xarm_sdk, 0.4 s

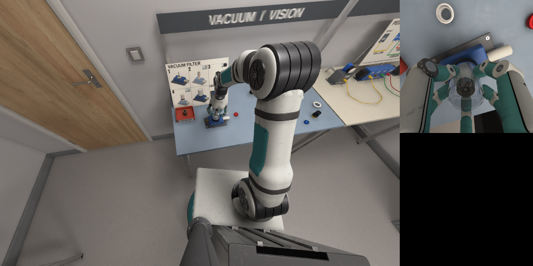R 558 124 98, 0 -1 -100, -88 -47 0, 43, tips 0 -30 146, 28 -9 146, 17 24 146, -18 24 146, -30 -11 146. Camera 9 193 785, 50 4 -87, 8 -100 0
arm.set_servo_cartesian([558.0, 124.3, 98.4, 179.8, -0.2, -62.0])
arm.set_gripper_position(233)
arm.move_thumb(0.0, -29.7, 145.9)
arm.move_index(27.7, -8.9, 145.6)
arm.move_middle(16.8, 24.0, 146.3)
arm.move_ring(-17.8, 24.1, 146.0)
arm.move_little(-29.5, -10.5, 145.9)

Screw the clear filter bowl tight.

arm.set_servo_cartesian([558.0, 125.0, 98.0, 179.7, -0.2, -61.9])
arm.set_gripper_position(241)
arm.move_thumb(0.0, -30.6, 145.9)
arm.move_index(28.8, -8.8, 145.6)
arm.move_middle(17.0, 25.1, 146.4)
arm.move_ring(-17.8, 25.3, 146.2)
arm.move_little(-30.8, -10.3, 146.0)
